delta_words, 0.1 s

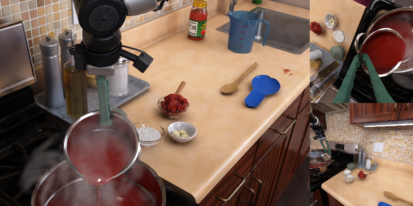R -76 439 653, 0 96 27, 1 27 -96, 4. Camera 1559, 3 53 85, 100 -5 0

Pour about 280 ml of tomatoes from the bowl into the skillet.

R up 2 tipnear 1 close 4
